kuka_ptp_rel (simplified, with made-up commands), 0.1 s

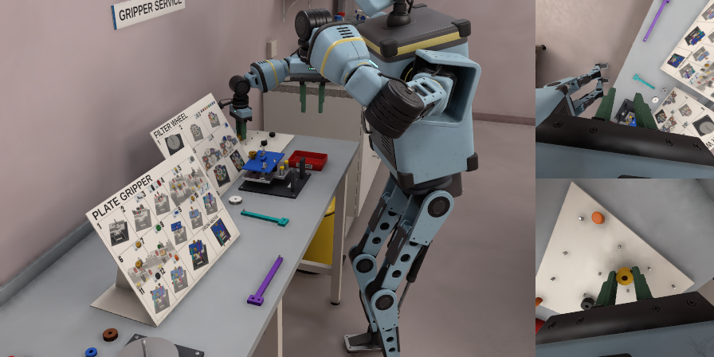R joints 71 59 -73 75 77 -76 -8, 487 -473 34, 0 0 -100, 39 -92 0, 27. L joints 111 56 -65 119 -69 115 -35, 351 270 392, 0 1 -100, 97 -24 -1, 32. Torso joints 497. Base. Camera 616 1539 828, -10 -89 -44, -99 12 -1

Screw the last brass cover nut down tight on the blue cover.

R: PTP_REL {A1 0.65, A2 0.56, A3 0.41, A4 0.94, A5 0.18, A6 -1.14, A7 0.27}
R: GRIP(0.0)
